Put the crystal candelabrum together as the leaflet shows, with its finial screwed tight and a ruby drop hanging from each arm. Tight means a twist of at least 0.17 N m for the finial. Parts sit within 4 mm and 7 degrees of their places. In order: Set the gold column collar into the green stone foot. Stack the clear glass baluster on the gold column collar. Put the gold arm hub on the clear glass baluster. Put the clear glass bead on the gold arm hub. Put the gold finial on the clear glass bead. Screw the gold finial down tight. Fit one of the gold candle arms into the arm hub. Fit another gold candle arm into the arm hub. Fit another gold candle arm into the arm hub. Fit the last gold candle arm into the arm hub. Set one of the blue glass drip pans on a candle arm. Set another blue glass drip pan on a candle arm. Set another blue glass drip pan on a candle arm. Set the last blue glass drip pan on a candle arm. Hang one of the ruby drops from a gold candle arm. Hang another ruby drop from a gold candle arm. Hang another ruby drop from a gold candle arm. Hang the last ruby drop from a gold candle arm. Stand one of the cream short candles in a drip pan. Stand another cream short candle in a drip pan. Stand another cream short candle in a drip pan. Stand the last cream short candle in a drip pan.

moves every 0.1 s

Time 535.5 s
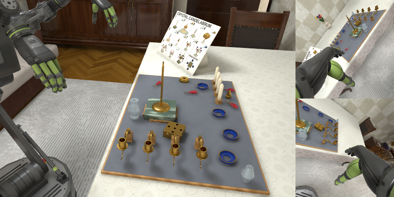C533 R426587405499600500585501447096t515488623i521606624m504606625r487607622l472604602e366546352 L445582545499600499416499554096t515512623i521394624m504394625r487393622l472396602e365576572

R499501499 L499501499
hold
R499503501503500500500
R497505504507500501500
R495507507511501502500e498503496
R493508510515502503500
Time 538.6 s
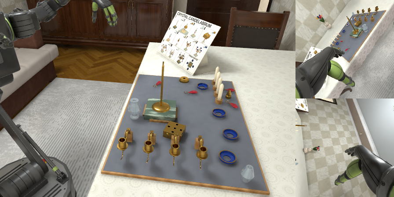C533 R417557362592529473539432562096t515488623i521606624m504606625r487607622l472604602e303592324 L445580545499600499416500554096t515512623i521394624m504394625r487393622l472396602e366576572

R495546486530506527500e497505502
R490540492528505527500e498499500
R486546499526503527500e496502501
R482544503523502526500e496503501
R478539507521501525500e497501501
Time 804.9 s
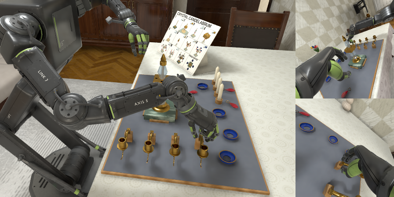C533 R547636398500600508599501486027t512527623i523568625m503570626r490541560l478541553e449600379 L491603504512587453447546571042t515482624i524424626m507425625r490460566l478461559e438560609

Rt503495501i501507501m503499500r500499502l501498506
Ri501499501m502498500r500499503
Ri500496500r500499503
Ri500497500r500500502l500500502
Rr500500502
hold
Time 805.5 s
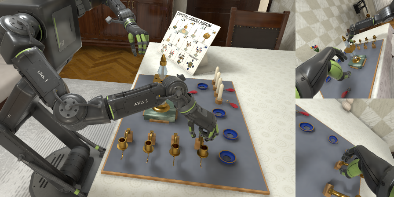C533 R547636398500600508599501486029t514525624i524569626m506568626r490540565l479539559e449600379 L491603504512587453447546571042t515482624i524424626m507425625r490460566l478461559e438560609

R499500500m501501500r500500502
R499498500501500500500
R499495500502500499500t501498501i500502500m500502500
R499493499503500499500
R499491499505500500500t500497500i500503500m500503500
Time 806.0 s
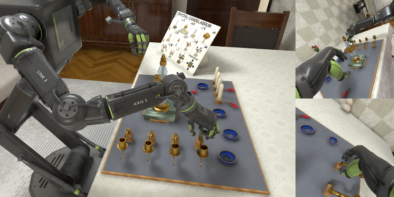C533 R547634399501599511599500487033t515523625i524570626m506570626r490540566l479539559e448600379 L491603504512587453447546571042t515482624i524424626m507425625r490460566l478461559e438560609

R499489499505500499500
R499489500505500499500t500497500i500503500m500503500
R499491501505500499500t500498500
R500493501504500500500t500498500i500502500
R500495500503500500500
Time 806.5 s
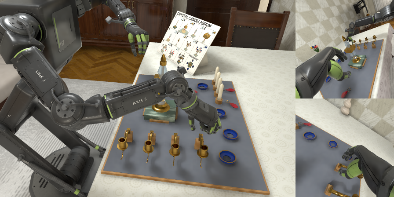C533 R547628399502598519599501486039t515520625i524574626m506574626r490540566l479539559e448599378 L491603504512587453447546571042t515482624i524424626m507425625r490460566l478461559e438560609

hold
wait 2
Rt501499500i500502500m500500499
Rt500492501i498509501m499491495
Rt500481501i495520501m499475477
Rt500474499i495524499m500474463
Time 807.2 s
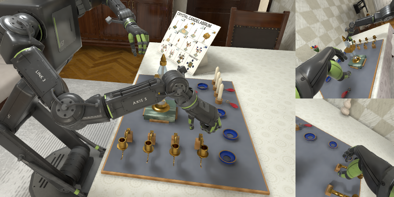C533 R547628399502598520599501486048t515510626i522585627m506560616r490540566l479539559e448598378 L491603504512587453447546571042t515482624i524424626m507425625r490460566l478461559e438560609

Rt500477497i494520496m500483460
R499500500i496511497m501495475
hold
Ri499501500m500500496
hold
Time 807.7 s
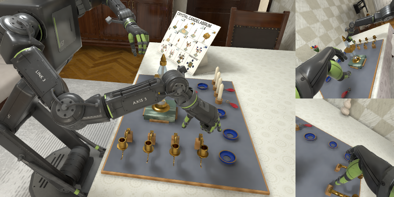C533 R547628399502598520599501486072t515488623i515606624m506544575r490540566l479539559e448598378 L491603504512587453447546571042t515482624i524424626m507425625r490460566l478461559e438560609

hold
R499502499t500508502i499496502
R499504499t501514502i500490502
R499506500t500516501i500487501
R499507500t500512500i500487500
R499507500t500511500i500489500
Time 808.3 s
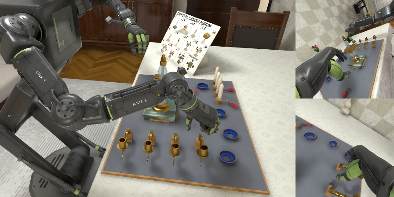C533 R547630399502598520599501486048t515505625i515590625m506544575r490540566l479539559e448599378 L491603504512587453447546571042t515482624i524424626m507425625r490460566l478461559e438560609

R499505500t500513500i500488500
R499503500t500513500i500488500
Rt500510500i500488500
Rt500504500i500496500
Rt501508498i501490498m500500499r500501499l500500499
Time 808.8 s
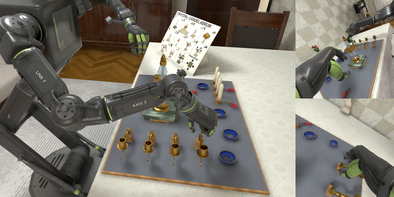C533 R547631399502598520599501486024t515520625i515574626m506544574r490540566l479539559e448600378 L491603504512587453447546571042t515482624i524424626m507425625r490460566l478461559e438560609

Rt500503500i500495500m500499500r500501500l501500500
Rt500504499i500495499
Rt501518495i502482495m500500498r500500498l500500499
Rt500501500i500498500m500501500r499500500l499500500
Rt500504500i500496500m500501498r500500499l500500499
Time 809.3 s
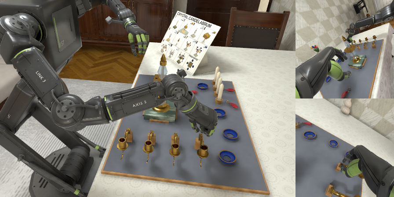C533 R547631399502598520599501486002t516534622i517559623m506543573r490540565l479539559e448600378 L491603504512587453447546571042t515482624i524424626m507425625r490460566l478461559e438560609

R499503499t499494502i498506502m500500501r500500501l500500501
R499505499t500495501i499505501
R499507499t500499501i500502501
R499508500t500506499i500495499m500500499r500500499l500500499
R499509500t500504500i500498500m500500501r499500500l501500500
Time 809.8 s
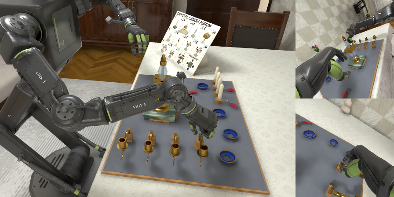C533 R547633399502598520599501487008t515530624i516563625m506543573r490540565l478539559e448600378 L491603504512587453447546571042t515482624i524424626m507425625r490460566l478461559e438560609

R499508499t501512497i501489497m500500498r500500498l501500498
R499506499t500499500i500501500m500500501r500500501l500500501
R499504500t500504499i500496499m500500499r500500499l500500499
Rt499494502i499504502m500500502r500500501l500500501
Rt500499501i500501501m500500501
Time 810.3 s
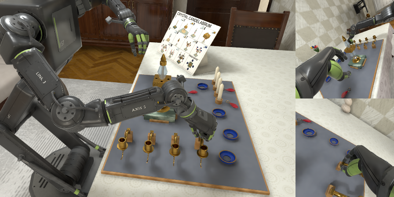C533 R547636399502598520599501487003t515534623i516561625m506543573r490540565l479539559e447601379 L491603504512587453447546571042t515482624i524424626m507425625r490460566l478461559e438560609

Rt501504499i501495499m500500498r500500499l500500499
Rt500498500i500501500m500501500r500500501l500500501
Rm500500501
Ri499504501
Rt500503501i500496501
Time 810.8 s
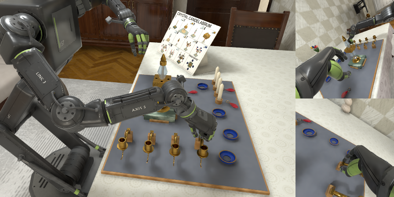C533 R547636399502598520599501487008t515531624i515563625m506543574r490540566l478539560e447601379 L491603504512587453447546571042t515482624i524424626m507425625r490460566l478461559e438560609

Ri500495500
Rt500505500i501492499
Rt500506499i501497499
Rt500502499
Rt502516494i503482493m500500498r500500498l500500498
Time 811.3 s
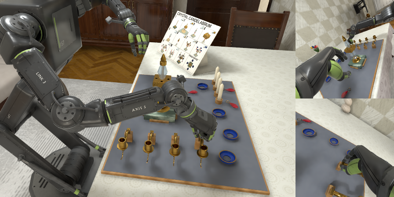C533 R547636399502598520599501486001t515535625i516560626m506543574r490540566l478539560e447601379 L491603504512587453447546571042t515482624i524424626m507425625r490460566l478461559e438560609

Rt504530486i506468484m500500497r500500497l501500497
Rt505538479i508460476m500500497r500500497
Rm500500497r500500497l501501497
Rm500500497r500500497
R499500499m500500497r500500497l500500498
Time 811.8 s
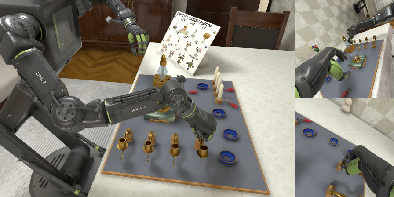C533 R547636399502598520599501486000t515538624i516558625m506544570r490540562l479540556e447601379 L491603504512587453447546571042t515482624i524424626m507425625r490460566l478461559e438560610

Rm500500497r500500497l500500498
hold
Rm500500497r500501497l500501498
hold
Rm500500497l500501498
